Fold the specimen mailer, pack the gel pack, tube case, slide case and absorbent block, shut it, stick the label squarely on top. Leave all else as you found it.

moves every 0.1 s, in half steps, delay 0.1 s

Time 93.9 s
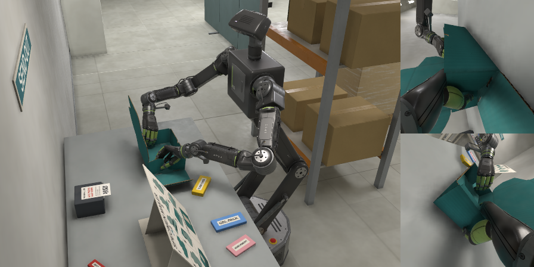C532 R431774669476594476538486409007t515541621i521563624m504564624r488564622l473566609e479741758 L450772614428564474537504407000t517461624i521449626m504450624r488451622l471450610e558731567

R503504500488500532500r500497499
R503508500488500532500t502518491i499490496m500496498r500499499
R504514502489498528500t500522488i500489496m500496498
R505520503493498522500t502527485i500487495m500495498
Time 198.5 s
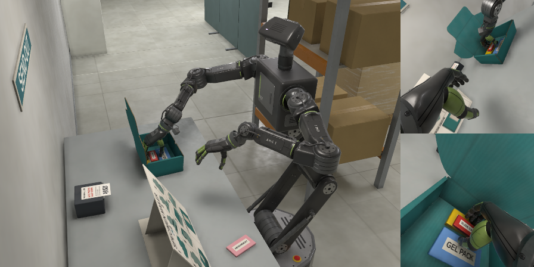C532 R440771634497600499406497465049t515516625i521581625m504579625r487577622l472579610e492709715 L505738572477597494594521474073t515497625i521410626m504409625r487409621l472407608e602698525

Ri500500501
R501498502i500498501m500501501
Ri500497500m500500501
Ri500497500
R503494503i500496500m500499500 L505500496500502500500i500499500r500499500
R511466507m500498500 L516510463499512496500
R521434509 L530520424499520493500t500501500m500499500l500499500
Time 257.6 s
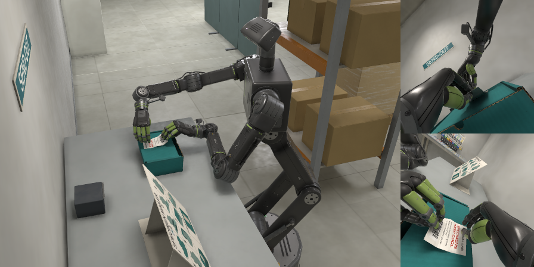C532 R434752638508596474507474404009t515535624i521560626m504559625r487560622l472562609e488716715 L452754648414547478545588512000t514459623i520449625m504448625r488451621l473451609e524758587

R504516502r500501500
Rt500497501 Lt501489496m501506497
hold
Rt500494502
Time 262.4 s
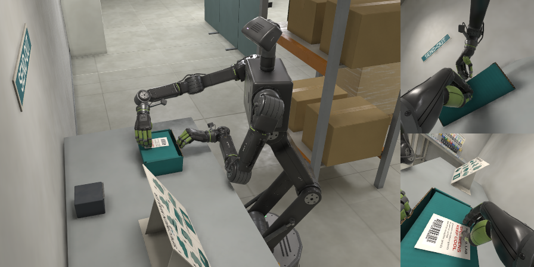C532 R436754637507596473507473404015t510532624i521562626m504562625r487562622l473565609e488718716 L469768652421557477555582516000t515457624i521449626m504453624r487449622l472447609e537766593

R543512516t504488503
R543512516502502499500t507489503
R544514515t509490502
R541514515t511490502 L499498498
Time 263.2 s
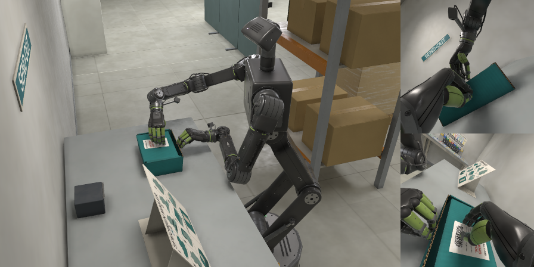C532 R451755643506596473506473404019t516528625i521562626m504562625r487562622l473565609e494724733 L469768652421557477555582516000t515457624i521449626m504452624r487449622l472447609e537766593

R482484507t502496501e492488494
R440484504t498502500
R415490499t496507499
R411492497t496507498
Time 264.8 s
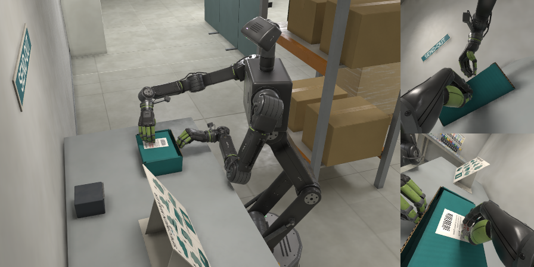C532 R440755646507596473506473404012t514535624i521562626m504562625r487562622l473565609e491721727 L468768652421557477555582516000t515457623i521449626m504452624r487449622l472447609e537766592

R546506511
R546506511t502494501
R545504506t502493501
R534494481
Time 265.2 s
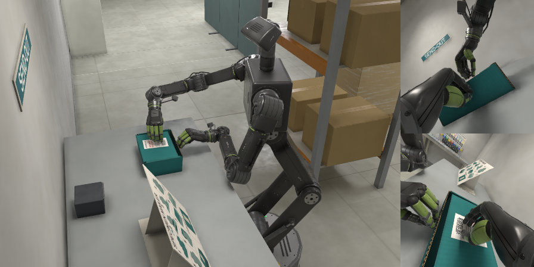C532 R449755649507596473505473404014t514533624i521562626m504562625r487562622l473565609e495724735 L468768652421557477555582516000t515457623i521449626m504452624r487449622l472447609e537766592

R515482450t502494502
R473480438t501498501e470478441
R435488445t499503500
R418494454t499504499
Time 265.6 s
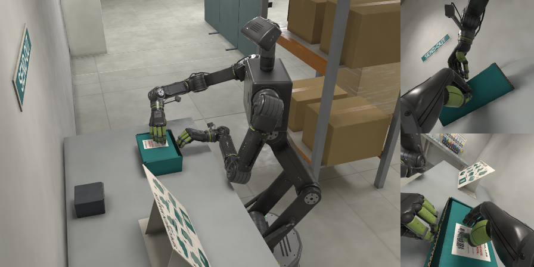C532 R450753641508596474506473404020t516527625i521562626m504562625r487562622l473565609e493722731 L468768653421557477555582516000t515457623i521449626m504452624r487449622l472447609e537766593

R422494459t499504499
R446498470
R475508487
R493514498
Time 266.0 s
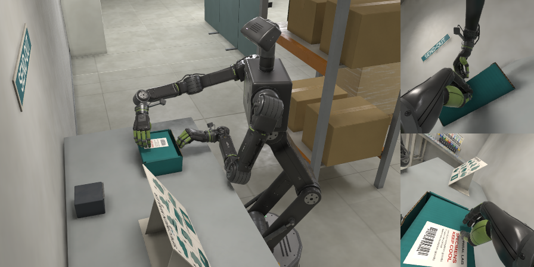C532 R434752632508596473505473404016t515531624i521562626m504562625r487562622l473565609e487715710 L468768652421557477555582516000t515457623i521449626m504452624r487449622l472447609e537766593

R500512503
R512508505
R531508508
R543506510
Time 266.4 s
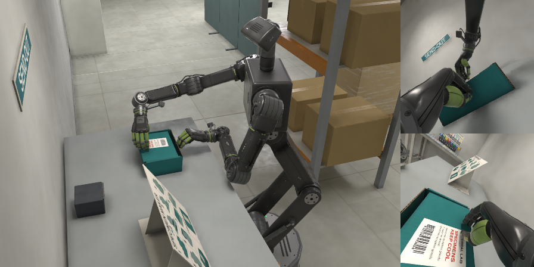C532 R433755632507596473505473404014t515533624i521562626m504562625r487562622l473565609e488716709 L468768652421557477555582516000t515457623i521449626m504452624r487449622l472447609e537766593

R546506511t501496501
R547504512e512518548
R547504512t501495502e512514545
R546506511t501495502e514514541
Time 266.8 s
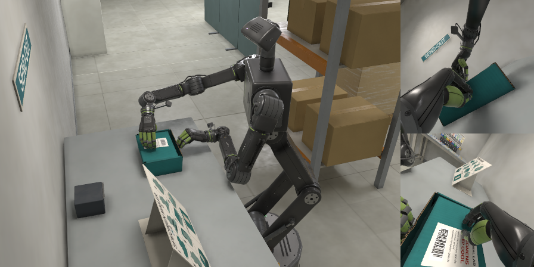C532 R442755634507596473505473404013t514534623i521562626m504562625r487562622l473565609e490721720 L468768652421557477555582516000t515457623i521449626m504452624r487449622l472447609e537766592

R546506511t501494502
R549506511t502494502
R549506511t502494502
R536506508t502494501
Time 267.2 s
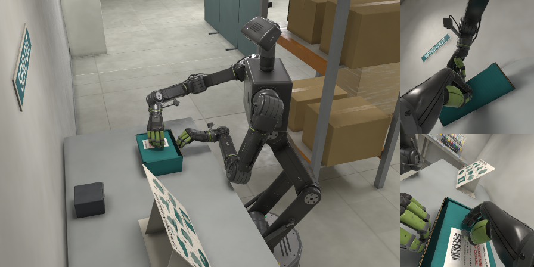C532 R451755636507596473505473404014t514533624i521562626m504562625r487562622l473565609e493723728 L468768652421557477555582516000t515457623i521449626m504452624r487449622l472447609e537765592

R520506504t502493501
Rt503493501
hold
Rt503493501i500501500m500501500r500501500
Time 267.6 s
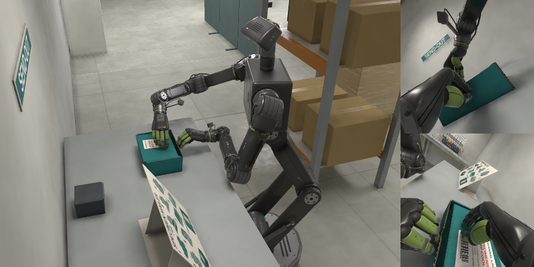C532 R455755637507596473505473404015t515532624i521562626m504562625r487562622l473565609e494724731 L468768652421557477555582516000t515457623i521449626m504452624r487449622l472447609e537765592

R501482507t502491501i500502500m500502500r500502500l500501500 L514482501500500497500t502487495i500508496m500501499r500499500l500499500
R496446517503502500500t502492501i500501500m500501500r500501500 L533458501502504493500t501494498i500504498m500499500l500498500
R486428536506504500500t500492500i500508500m500508500r500508500l500508500 L533434495504506486500t501511501i500490500m499486501r501492499l500489500e496498495
R474442559510506502500t499500499i500504500m500504500r500504500l500504500 L518418487506504482500t500513501i500492500m499487502r500492500e482494500
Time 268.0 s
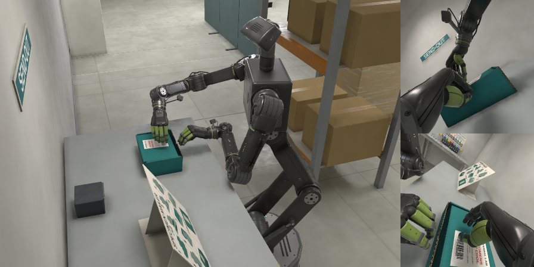C532 R454748640507596475505474403024t517524625i521564626m504564625r487564622l473566610e493722732 L472763653423561479559579516000t515457623i521448626m504450624r487448622l472446609e538766592

R464460575513508502500t498493499i500512500m500512500r500511500l500512500 L502416475505504478500t500514501i500486501m500486501r500489500l500492500e476492502
R460468582513508502500t498498500i500506500m500506500r500506500l500505500 L494424463506506474500t500516500i500484500m501489500r500487501l500489500e476490500
R461470581513508502500t499490500i500511500m500511500r500511500l500511499 L491434452506506471500t500510500i500490500m501491500e475488495
R463470579514508501500t500495500i500506500l500508500 L490446445506506471500t500518500i500483499m501484500r500485500l500483500e474486494
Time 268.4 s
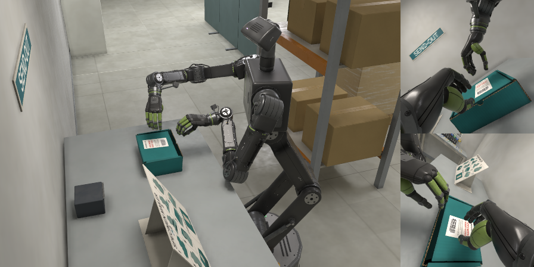C532 R446740657504598483499483402040t515519625i521574626m504574625r487574622l473576610e493714739 L473747647436575485573566517027t515474624i521431626m504433625r488434622l472432610e534764592

R464470581514508501500t500490500i500510500m500510500r500510500l500510500 L493462458504504480500t500521500i500480500m500482500r500481500l499478499
R463470582514510501500t500488500i500512500m500512500r500512500l500508500 L499482480501502492500m500482500l500481498
R474478559510506502500t500489500 Lr500487500
R489488528504502502500l500504499 Lm500494500
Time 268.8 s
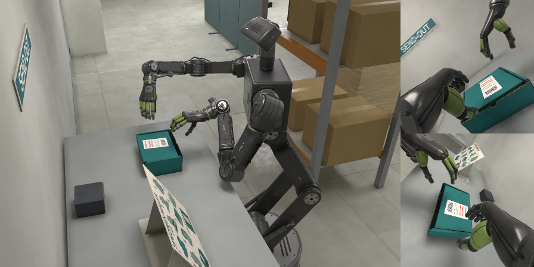C532 R437734674502600492493492401065t515507625i521587626m504588625r487588622l473589609e493707745 L472741640445583489581556516069t515495624i521411626m504413626r488414622l472408608e529762591

Rl500503499
hold
R503498495
hold
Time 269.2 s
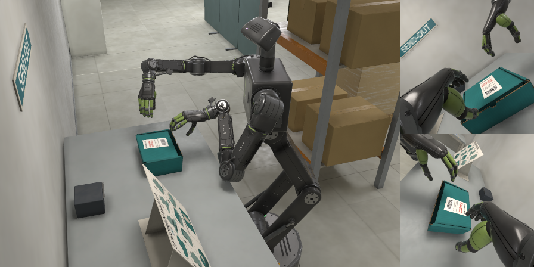C532 R436733676502600493493493401073t515503625i521590626m504591625r487591622l473592608e493706746 L472741640445583488581556516073t515497624i521410626m504409626r487409622l473410609e529762591

hold
R502498496
hold
hold
hold
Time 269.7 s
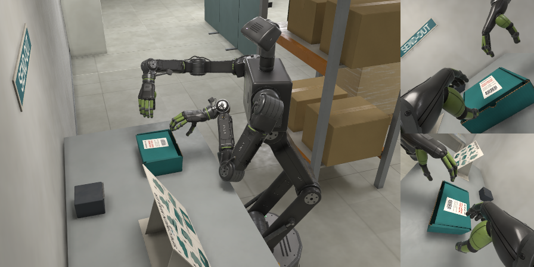C532 R436734676502600493493493401073t515503625i521590626m504591625r487591622l473592608e493706745 L472741640445583488581556516073t515497624i521410626m504409626r487409622l473410609e529762591

hold
hold
hold
hold
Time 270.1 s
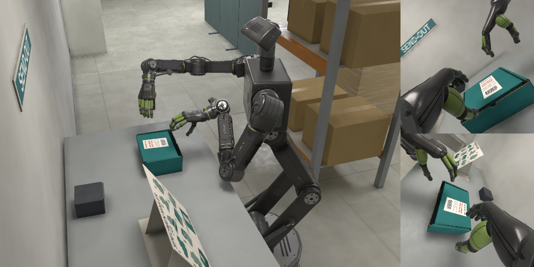C532 R436733676502600493493493401073t515503625i521590626m504591625r487591622l473592608e493706745 L472741640445583488581556516073t515497624i521410626m504409626r487409622l473410609e529762591

hold
hold
hold
hold
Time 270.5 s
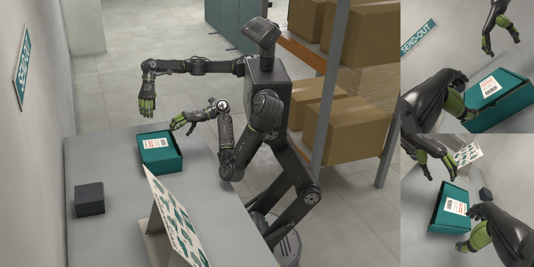C532 R436733676502600493493493401073t515503625i521590626m504591625r487591622l473592608e493706745 L472741640445583488581556516073t515497624i521410626m504409626r487409622l473410609e529762591

done
